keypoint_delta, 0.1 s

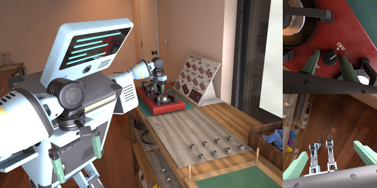R -195 370 502, 0 100 0, -63 0 -78, 110. L 84 513 1457, 0 100 0, 78 0 -63, 48. Base. Camera 1479, -3 33 94, 100 8 0

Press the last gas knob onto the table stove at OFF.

R500500500 L500483499 B500500500
